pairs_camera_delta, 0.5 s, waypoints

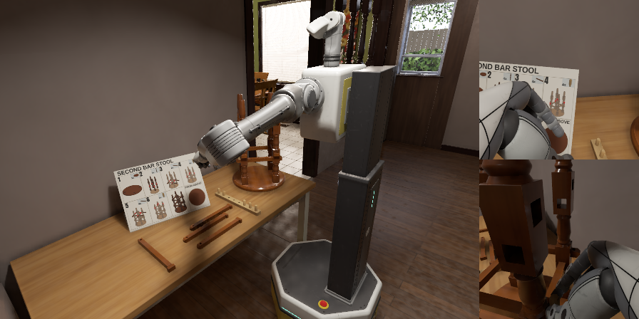R 198 -175 1784, 4 98 -22, -100 4 -2, 0, tips 17 40 133, 19 63 135, 7 48 68, -11 46 60. L -131 30 1302, 35 56 75, 83 18 -53, 13, tips 15 -30 134, 17 -72 135, 7 -47 80, -11 -43 71. Base. Camera 1411, -4 -92 -39

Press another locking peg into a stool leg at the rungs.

R: position x=-3 y=+6 z=-1 rotation rx=+0.3 ry=+0.8 rz=-0.1 grip=+1 thumb thumb_x=+9 thumb_y=+25 thumb_z=-11 index index_x=+3 index_y=-25 index_z=-11 middle middle_x=+0 middle_y=-1 middle_z=+0 ring ring_x=+0 ring_y=+0 ring_z=+0 | L: position x=+0 y=+0 z=+0 thumb thumb_x=+0 thumb_y=+0 thumb_z=+0 index index_x=+0 index_y=+0 index_z=+0 middle middle_x=+0 middle_y=+0 middle_z=+0 ring ring_x=+0 ring_y=+0 ring_z=-1 | base forward=+0 left=+0 turn_left=+0.0
